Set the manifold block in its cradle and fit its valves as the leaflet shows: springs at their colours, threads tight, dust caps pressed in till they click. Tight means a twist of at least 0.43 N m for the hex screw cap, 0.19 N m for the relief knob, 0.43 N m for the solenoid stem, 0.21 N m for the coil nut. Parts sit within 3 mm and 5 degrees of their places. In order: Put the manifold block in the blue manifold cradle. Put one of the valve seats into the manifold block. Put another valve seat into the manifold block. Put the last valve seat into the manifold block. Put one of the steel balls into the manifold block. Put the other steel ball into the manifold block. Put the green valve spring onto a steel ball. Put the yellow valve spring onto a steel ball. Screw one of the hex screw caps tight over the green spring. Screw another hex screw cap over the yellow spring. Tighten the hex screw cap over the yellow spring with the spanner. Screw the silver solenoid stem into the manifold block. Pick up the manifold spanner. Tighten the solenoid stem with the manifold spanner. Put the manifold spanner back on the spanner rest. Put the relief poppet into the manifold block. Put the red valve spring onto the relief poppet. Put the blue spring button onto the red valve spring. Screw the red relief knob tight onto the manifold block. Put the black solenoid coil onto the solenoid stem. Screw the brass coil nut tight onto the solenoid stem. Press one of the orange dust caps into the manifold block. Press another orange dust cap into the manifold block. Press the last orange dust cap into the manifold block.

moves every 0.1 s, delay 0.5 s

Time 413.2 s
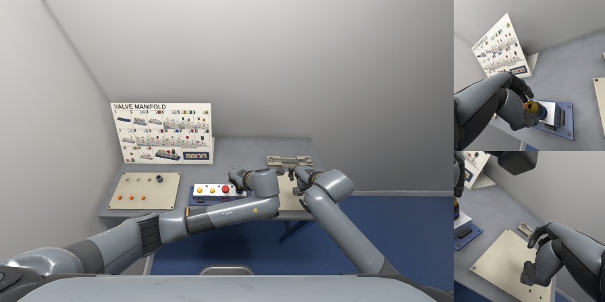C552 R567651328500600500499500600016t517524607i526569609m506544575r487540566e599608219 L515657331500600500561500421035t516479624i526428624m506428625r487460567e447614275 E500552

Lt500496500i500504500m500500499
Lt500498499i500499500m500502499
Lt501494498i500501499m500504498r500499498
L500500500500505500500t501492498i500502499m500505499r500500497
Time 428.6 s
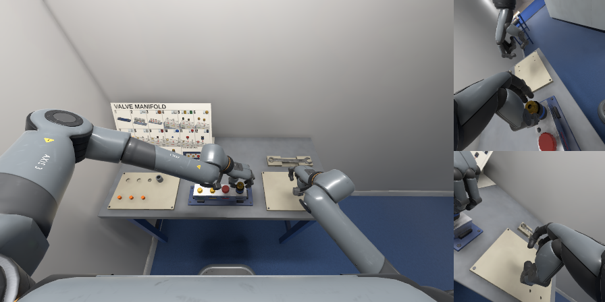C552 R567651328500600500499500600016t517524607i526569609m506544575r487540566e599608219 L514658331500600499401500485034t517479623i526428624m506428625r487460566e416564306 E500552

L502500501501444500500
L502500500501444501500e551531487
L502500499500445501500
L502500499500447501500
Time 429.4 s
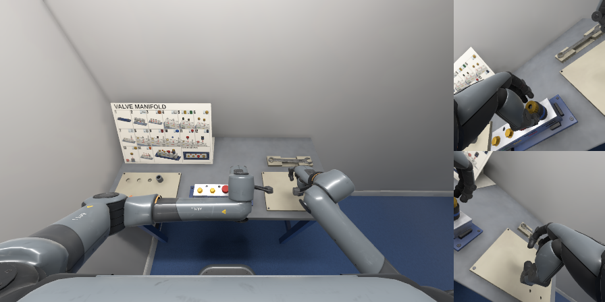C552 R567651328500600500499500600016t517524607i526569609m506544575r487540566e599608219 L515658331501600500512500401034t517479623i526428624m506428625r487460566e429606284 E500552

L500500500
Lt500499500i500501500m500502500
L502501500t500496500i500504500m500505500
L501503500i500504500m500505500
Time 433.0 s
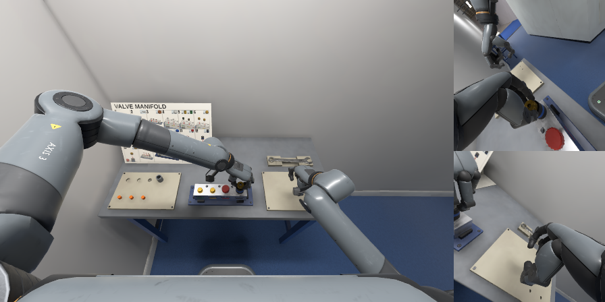C552 R568650328500600500499500600016t517524607i526569609m506544575r487540566e600608219 L514659331500600500401500517019t517472623i525436624m506435624r486457557e426555311 E500552

L501500502500555501500
L501500501500556501500
L501501501500556501500e554500494
L501501500501555501500
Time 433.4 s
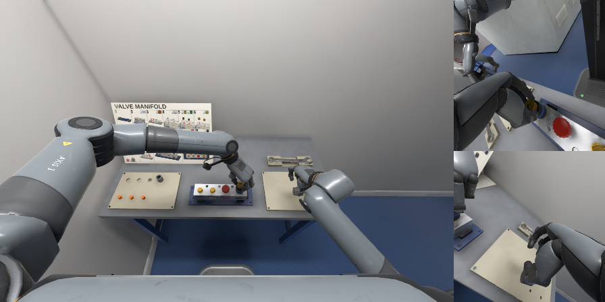C551 R567650328500600500499500600016t517524607i526569609m506544575r487540566e600608220 L514659331500600501420499560019t517471623i525436624m506435624r486457557e429568310 E500552

L502500500501555501500
L502500500501555502500e528495494
L502500499501556501500
L501500499501547501500
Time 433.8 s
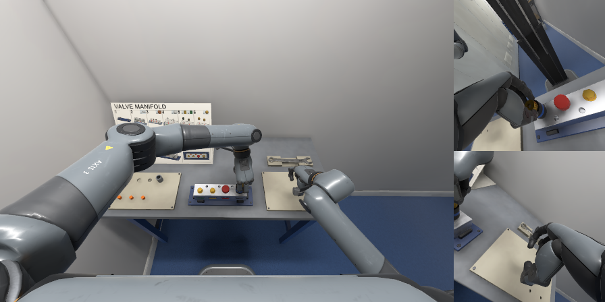C552 R567651328500600500499500600016t517524607i526569609m506544575r487540566e599608219 L514659331501600500489500599019t517471623i525436624m506435624r486457557e451572310 E500552

L501500499501526501500
hold
hold
L500500500
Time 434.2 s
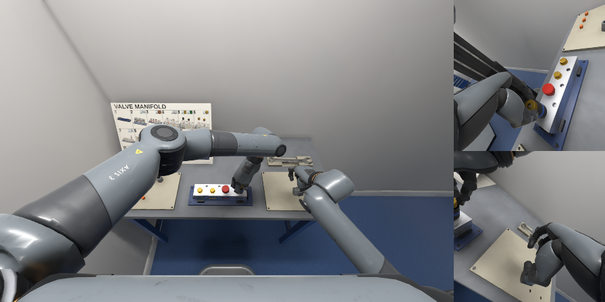C552 R567651328500600500499500600016t517524607i526569609m506544575r487540566e599608219 L514659331501600499557500582019t517471623i525436624m506435624r486457557e466570308 E500552

Lt497489497i500507499m500504499
hold
L499500500
hold
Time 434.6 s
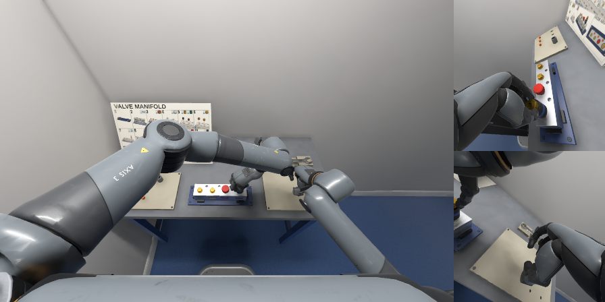C552 R567650328500600500499500600016t517524607i526569609m506544575r487540566e599608219 L514658331500600500591500541019t519471623i525435624m506436624r486457557e468568308 E500552

hold
L499499500t497491498
L499497500t499496499i500503499m500502499
L500497500500501500500t501500500i500499500m500499500
Lt500501500i500498500
Lt500501500i500498500m500498500
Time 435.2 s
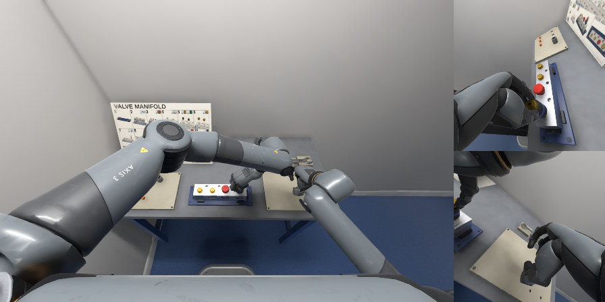C552 R567650328500600500499500600016t517524607i526569609m506544575r487540566e599607219 L514658331500600500591500541019t518471623i525435625m506436624r486457557e468568308 E500552

L500499500500496500500t500502500i500498500m500498500
L499500501500477500500t500504500i500495500m500495500e501502499
L499501501500457500500t499505500m500494500r500501505
L498500501500448500500t499503500
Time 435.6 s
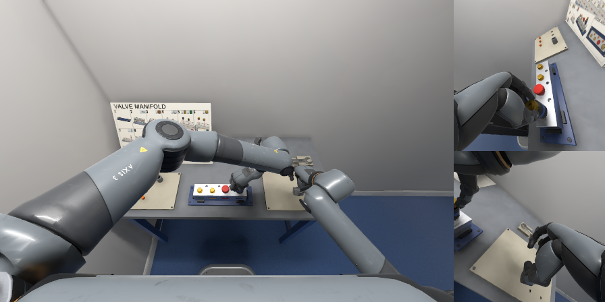C552 R567650328500600500499500600016t517524607i526569609m506544575r487540566e599607219 L514658331500600500591500541021t518473623i525434625m506435624r486457557e467568308 E500552

L498500500499446499500t499502500r500501505e478505505
L498500500499446499500r500501505
L498500500500445499500r500501505
L499500499500445500500e450500505
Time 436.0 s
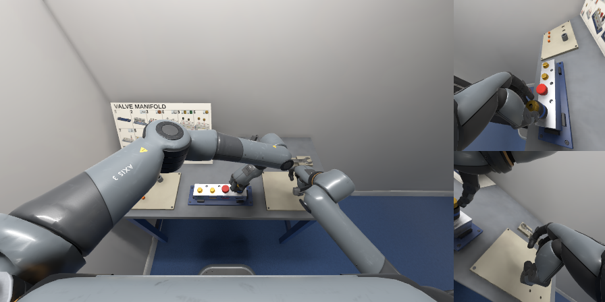C552 R567650328500600500499500600016t517524607i526569609m506544575r487540566e599608219 L514658332500600501580500561029t518476623i526430625m506431625r486457557e468568308 E500552

L499499500500445499500
L499499499500446499500e445495499
L499500499500446499500
L500500498500448499500e455487495
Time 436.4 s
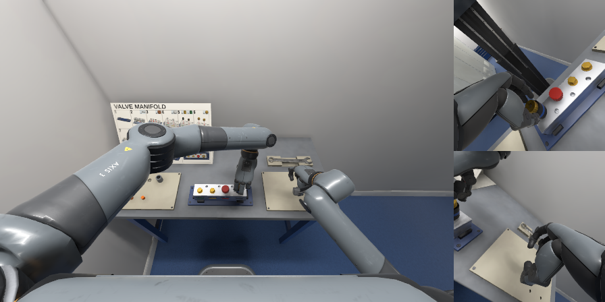C552 R567651328500600500499500600016t517524607i526569609m506544575r487540566e599607219 L514658331500600500512500599034t517479623i526428625m506428625r487459564e459571309 E500552

L500500498500451499500
L501499498500460498500e479473500
L501499498500471498500
L501500499501478499500
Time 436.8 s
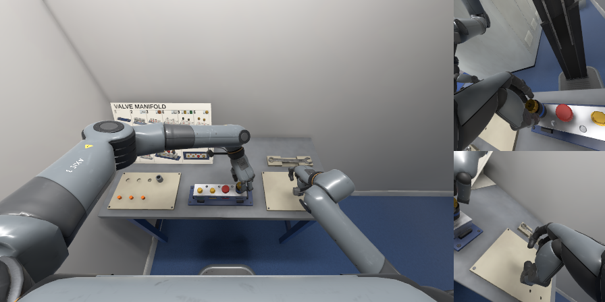C552 R567651328500600500499500600016t517524607i526569609m506544575r487540566e599607219 L513658331499600501443499582034t517479623i526428625m506427625r487460567e437570310 E500552

L501501498500480499500e496491500
L501500497499480499500e481517490
L500500497500476499500
L499500499501470500500
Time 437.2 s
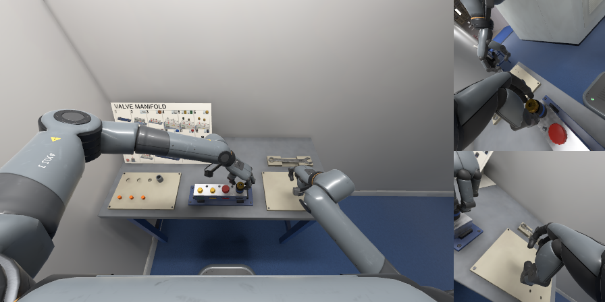C552 R567650328500600500499500600016t517524607i526569609m506544575r487540566e599608219 L514658331499600500402499521034t517479623i526428625m506427625r487460567e423562309 E500552

L499499500501466500500
L501500500501461500500
L502500501501453500500
L502500501501447500500e515552469
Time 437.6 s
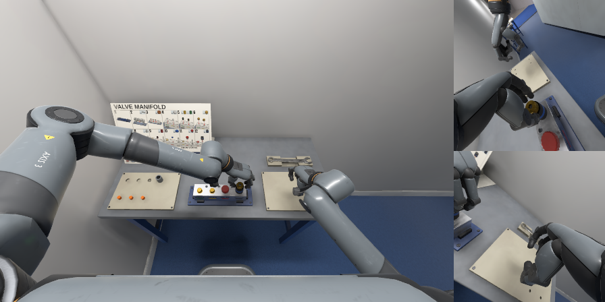C552 R567651328500600500499500600016t517524607i526569609m506544575r487540566e599607219 L514658331500600499401499490034t517479623i526428625m506427625r487460567e419560308 E500552

L501500501501445500500
L501500500501445500500e538540481
L501500500501445500500
L502500500500445501500e554528486
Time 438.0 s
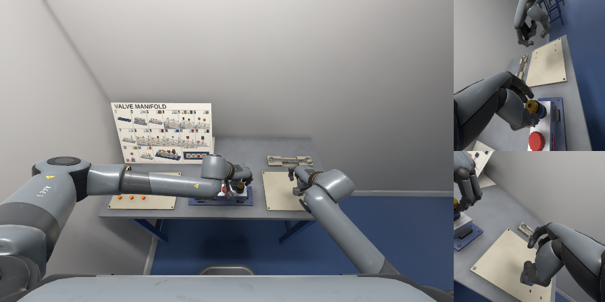C552 R567650328500600500499500600016t517524607i526569609m506544575r487540566e600608219 L514658330499600499420499440034t517479623i526428625m506427625r487460567e411583296 E500552

L502500500500445501500e557518491
L501500499500455501500
L500500498500477501500
hold
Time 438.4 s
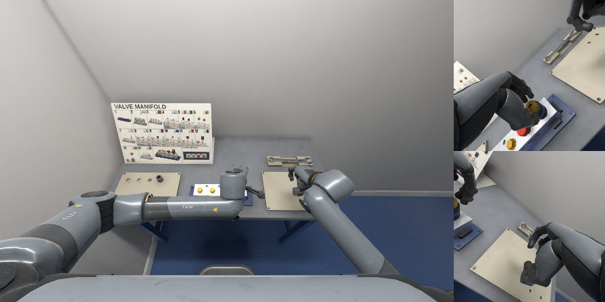C552 R567651328500600500499500600016t517524607i526569609m506544575r487540566e599608219 L514658331501600499478500402034t517479623i526428625m506427625r487460567e421603285 E500552

L499500500
L500500500499500501500
hold
hold
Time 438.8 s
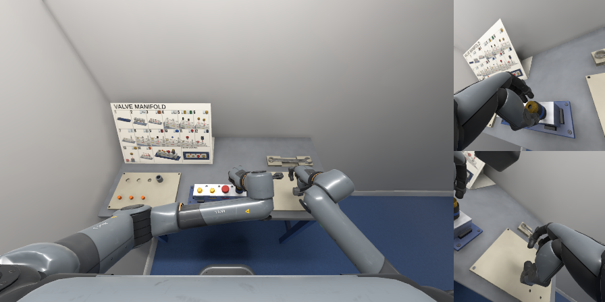C552 R567651328500600500499500600016t517524607i526569609m506544575r487540566e599608219 L515658331501600501552500415034t517479623i526428625m506427625r487460567e441612279 E500552

hold
L500501500t500498500i500503500m500502500
Lt500492500i499508500m500508500
L499501500t500488500i499512500m500512500
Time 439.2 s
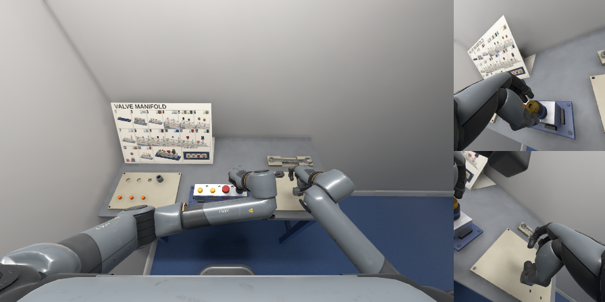C552 R568650328500600500499500600016t517524607i526569609m506544575r487540566e600608219 L515658331500600500557500418034t517479623i526428625m506427625r487460567e444612279 E500552

Lt500489500i499506500m500511500
Lt500494498i500505498m500504498
L500501499500501500500t503474490i499513495m500512494r500500498e497498503
L500502499500508500500t505458478i498522490m500520488r500500497
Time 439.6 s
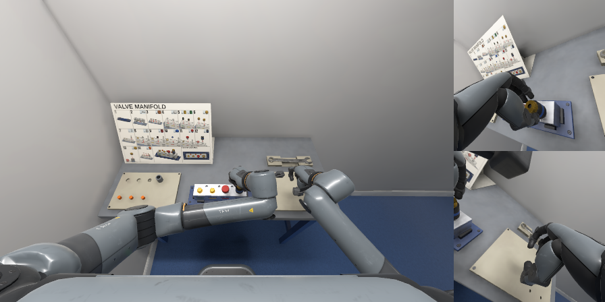C552 R567651328500600500499500600016t517524607i526569609m506544575r487540566e599608219 L515658331500600500557500418031t517478623i526430625m506429625r487460567e444612279 E500552

L500501499500514500500t506455474i498525489m500523487r500500497
L499500499500510500500t506455474i498527489m500525487r500500497
L499500500500504500500t505456475i498526489r500500497
Lr500500497
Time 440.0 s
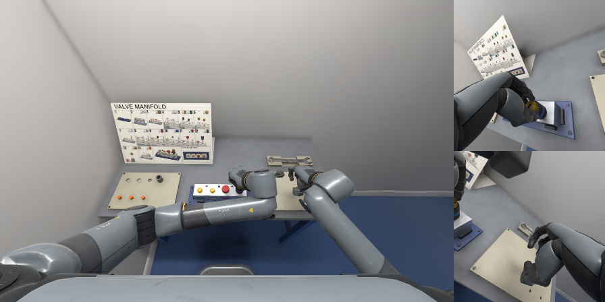C552 R567651328500600500499500600016t517524607i526569609m506544575r487540566e599608219 L515658331500600500557500418020t517472624i525436625m506435625r487460567e444612279 E500552

Lr500500497
L499500500500501500500
L498500500500508500500t504457476i498525489r500499497
L498500499500514500500
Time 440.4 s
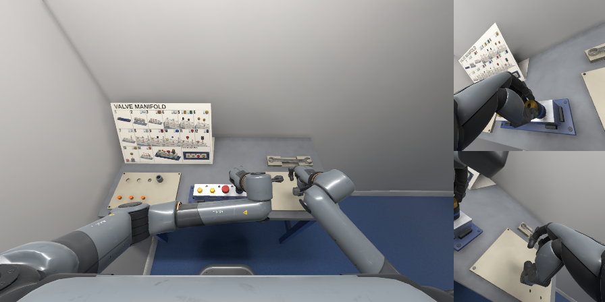C552 R567651328500600500499500600016t517524607i526569609m506544575r487540566e599608219 L515658331500600500545500411016t519469623i525437624m506435624r487459562e440611280 E500552

L498500499500511500500
Lt503458477m500524488r500499499
hold
hold
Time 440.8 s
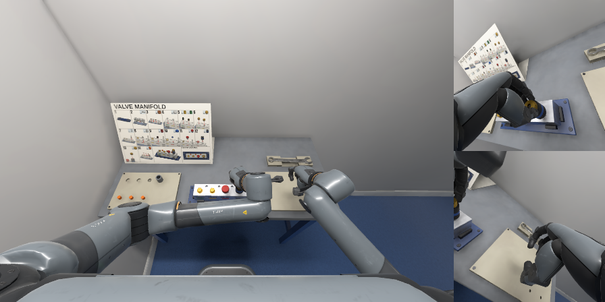C552 R567651328500600500499500600016t517524607i526569609m506544575r487540566e599608219 L515658331499600500543500410016t519469623i525437624m506435624r487459559e439611281 E500552

L498501500500508500500
L497501500500515500500
L497500500500512500500i498524490
hold
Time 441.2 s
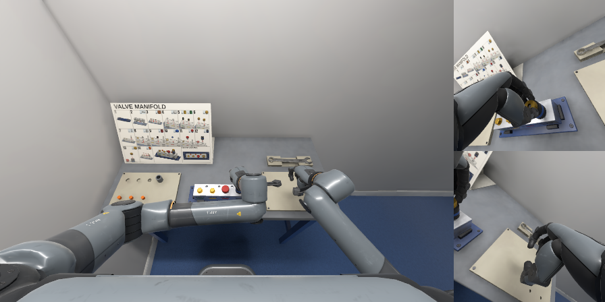C552 R567651328500600500499500600016t517524607i526569609m506544575r487540566e599608219 L515658331500600500532500405016t519469623i525437624m506435624r487458557e436610281 E500552

Lt501459478m500523488
hold
L498501500500502500500e496497503
L498501500500509500500e489494505
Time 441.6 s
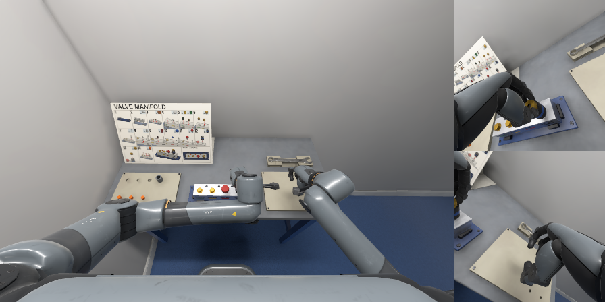C552 R567651328500600500499500600016t517524607i526569609m506544575r487540566e599608219 L515658331500600500520501402016t520469623i525437624m506436624r486458557e432609282 E500552

L497500500500514500500t499459478i498524490
L497500500499511500500
hold
L498501500500502500500
